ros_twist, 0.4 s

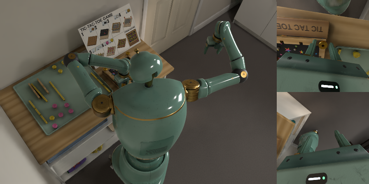R 405 -510 203, 0 0 -100, -17 -99 0, 75. L 355 81 58, 0 1 -100, -37 93 1, 42. Base. Camera -499 257 1386, 50 -17 -85, -23 -97 5

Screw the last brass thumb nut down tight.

right_twist: {linear: {x: 0.000, y: 0.000, z: 0.000}, angular: {x: 0.00, y: 0.00, z: 0.00}}
right_gripper: {position: 0.075}
left_twist: {linear: {x: 0.000, y: 0.000, z: 0.000}, angular: {x: 0.00, y: 0.00, z: 0.76}}
left_gripper: {position: 0.042}
cmd_vel: {linear: {x: 0.000, y: 0.000}, angular: {z: 0.000}}
